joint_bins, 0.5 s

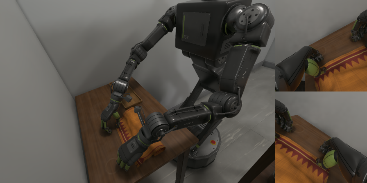R joints 59 4 -73 53 33 -45 54, 640 43 18, 4 21 -98, 99 13 7, 26, tips 15 26 124, 21 67 125, 4 67 125, -13 68 122, -27 70 109. L joints 33 16 -15 72 25 -59 14, 630 214 18, 7 -20 -98, -100 -3 -6, 27, tips 15 -26 124, 21 -68 125, 4 -68 125, -13 -68 122, -28 -70 109. Torso joints 451. Base. Camera 652 504 549, -29 -75 -60, -88 45 -14

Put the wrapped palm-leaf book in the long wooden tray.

128 138 127 133 121 140 131 72 128 128 128 128 128 128 128 128 128 128 128 128 128 128 128 129 135 133 120 139 144 114 71 128 128 128 128 128 128 128 128 128 128 128 128 128 128 128 128 128 128 128
